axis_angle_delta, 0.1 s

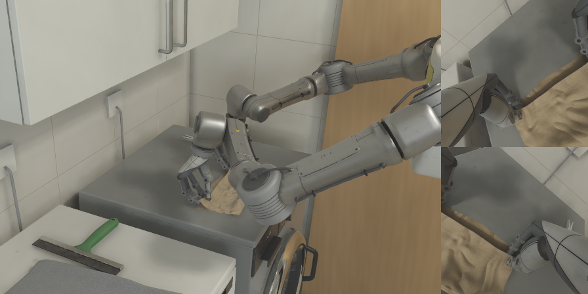R 663 -121 27, -41 0 -91, 91 1 -41, 2, tips 17 41 134, 25 58 136, 7 60 136, -11 61 132. L 661 90 26, -41 0 -91, -91 -1 41, 3, tips 17 -39 134, 25 -57 137, 7 -59 136, -11 -61 132. Camera 135 1238 787, 35 -83 -43, -91 -40 4

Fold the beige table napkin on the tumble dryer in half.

right position: -0.1 0.0 0.2; rotation: 0.02 -1.00 0.00 8.2; gripper: 3.5; thumb: -0.3 -1.7 0.0; index: 0.0 2.0 0.0; middle: 0.0 1.7 -0.1; ring: 0.0 1.7 -0.1
left position: -0.1 0.0 0.3; rotation: -0.03 -1.00 0.00 8.4; gripper: 3.4; thumb: -0.2 1.4 0.0; index: 0.0 -2.0 -0.1; middle: 0.0 -1.5 -0.1; ring: 0.0 -1.3 -0.1
